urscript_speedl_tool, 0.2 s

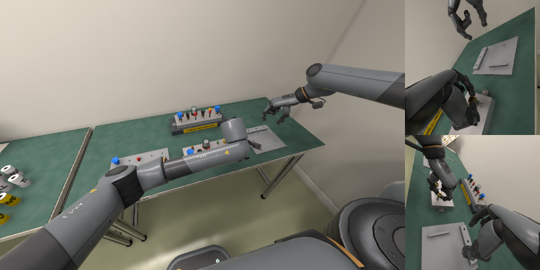R 327 398 504, -4 100 2, -88 -4 48, 29, tips 17 15 123, 26 77 125, 6 44 75, -13 40 67. L 147 479 421, -4 100 9, -39 6 -92, 5, tips 18 -29 107, 25 -58 109, 6 -44 68, -13 -41 60. Base. Head -14 45. Camera 537, 0 71 71, 100 0 0

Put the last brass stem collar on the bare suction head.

speedl(in_tool([0.000, 0.000, 0.000, 0.00, 0.00, 0.00]), a=5) # right
rq_move(178) # right
set_thumb([0.000, 0.000, 0.000]) # right
set_index([0.000, 0.000, 0.000]) # right
set_middle([0.000, 0.000, 0.000]) # right
set_ring([0.000, 0.000, 0.000]) # right
speedl(in_tool([0.003, 0.004, 0.035, 0.00, 0.00, 0.00]), a=5) # left
rq_move(245) # left
set_thumb([-0.003, 0.010, 0.004]) # left
set_index([0.000, -0.012, 0.006]) # left
set_middle([0.000, 0.000, 0.000]) # left
set_ring([0.001, 0.000, 0.000]) # left
set_base([0.000, 0.000, 0.00])
set_head([0.00, 0.00])
